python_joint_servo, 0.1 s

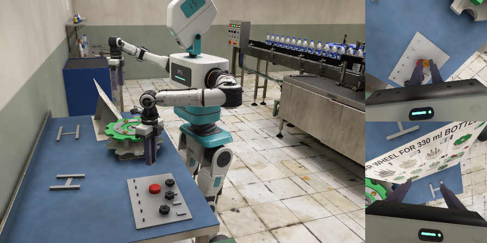R joints 110 78 -85 114 -76 111 79, 360 -380 257, 0 0 -100, -64 -77 0, 98. L joints 100 58 -102 97 94 -85 -22, 479 329 122, 1 1 -100, -86 -50 -1, 23. Torso joints 401. Base. Camera 897 1263 699, -48 -79 -37, -86 52 1
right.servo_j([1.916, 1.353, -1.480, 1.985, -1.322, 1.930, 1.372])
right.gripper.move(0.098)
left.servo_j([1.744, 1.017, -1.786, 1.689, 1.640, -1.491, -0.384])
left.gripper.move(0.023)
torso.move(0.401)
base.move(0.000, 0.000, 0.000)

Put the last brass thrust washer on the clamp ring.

left.servo_j([1.773, 0.961, -1.740, 1.818, 1.680, -1.544, -0.238])
left.gripper.move(0.000)
